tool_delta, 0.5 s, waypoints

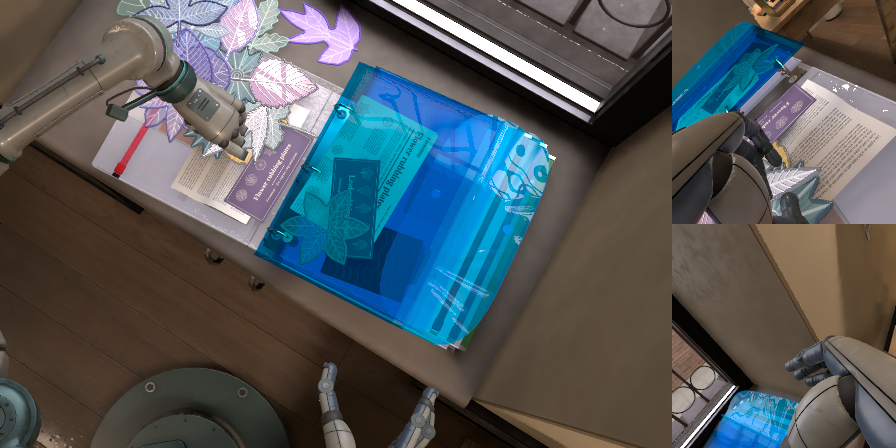R 48 736 -31, 17 38 91, 97 7 -21, 93, tips 15 -10 122, 21 103 119, 4 105 123, -13 105 119, -28 101 98. L -185 1009 338, 3 100 -2, -83 3 56, 13, tips 17 -25 104, 18 -70 105, 6 -36 87, -9 -32 78, -19 -33 70. Camera 1821, 0 98 20, 100 0 0

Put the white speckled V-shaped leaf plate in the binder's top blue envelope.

R500500500 L500500502500500500499t500500500i500500500m500500500r500500500l500500500
